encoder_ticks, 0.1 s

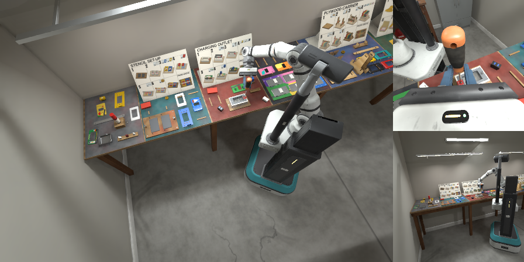R joints -61 30 97 36 101 -147, 147 422 152, -80 -27 -53, -33 94 1, 25. Torso joints 372. Base. Camera -715 314 1226, 36 25 -90, 40 -91 -9
1353,2387,3150,2453,3192,370,25,372,0,0,2048

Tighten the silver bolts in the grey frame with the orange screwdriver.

1352,2393,3152,2452,3187,366,0,372,0,0,2048
